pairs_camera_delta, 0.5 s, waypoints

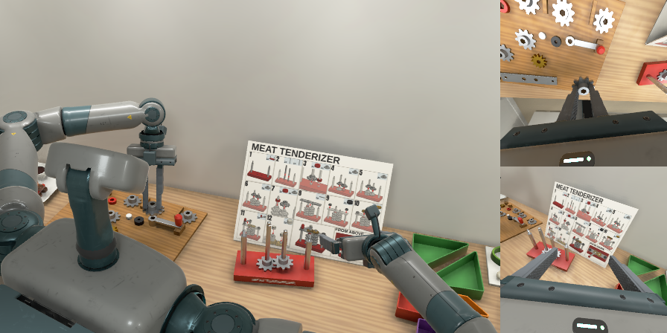R 246 174 1422, -15 -2 99, 99 -8 15, 128. L -273 104 1623, -4 97 25, 100 4 0, 25. Base. Camera 1169, 2 -82 -57

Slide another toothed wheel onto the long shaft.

R: position x=+0 y=+0 z=+0 rotation rx=+0.0 ry=+0.0 rz=+0.0 | L: position x=+190 y=-45 z=-101 rotation rx=+0.1 ry=+3.4 rz=+1.7 grip=-25 | base forward=+0 left=+0 turn_left=+0.0
